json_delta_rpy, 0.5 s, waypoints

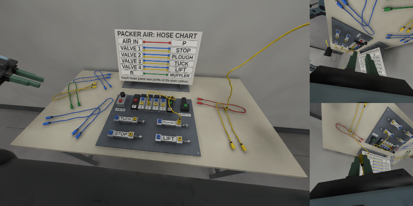R 475 -377 425, 33 27 -91, -63 78 0, 12. L 469 516 253, 25 -70 -67, 94 34 0, 25. Base. Head 5 50. Camera 175 7 521, 64 6 -76, 9 -100 0

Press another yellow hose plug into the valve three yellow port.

{"right": {"position": {"x": 0.2, "y": 0.3, "z": 1.1}, "rotation": {"roll": 0.0, "pitch": -0.1, "yaw": 0.0}, "grip": 0.00}, "left": {"position": {"x": -0.1, "y": 0.1, "z": -0.3}}}
